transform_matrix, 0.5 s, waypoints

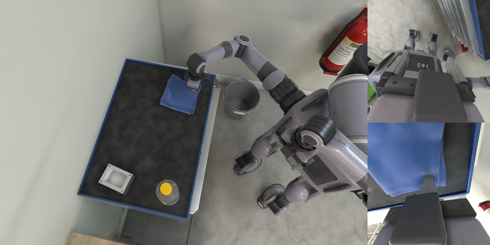R 293 -519 25, -1 0 -100, -76 -65 1, 0. L 274 -54 293, 0 0 -100, 0 -100 0, 94. Camera 655 -55 1070, -20 -31 -93, -84 54 0
right matrix: 0.646 -0.763 -0.011 0.293 -0.763 -0.646 0.003 -0.519 -0.009 0.006 -1.000 0.025; gripper: 0.000
left matrix: 1.000 0.000 0.000 0.274 0.000 -1.000 -0.001 -0.054 0.000 0.001 -1.000 0.293; gripper: 0.094

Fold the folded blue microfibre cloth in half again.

right matrix: 0.675 -0.737 -0.024 0.295 -0.737 -0.675 -0.016 -0.514 -0.004 0.028 -1.000 0.040
left matrix: 1.000 0.000 0.000 0.274 0.000 -1.000 -0.001 -0.055 0.000 0.001 -1.000 0.293
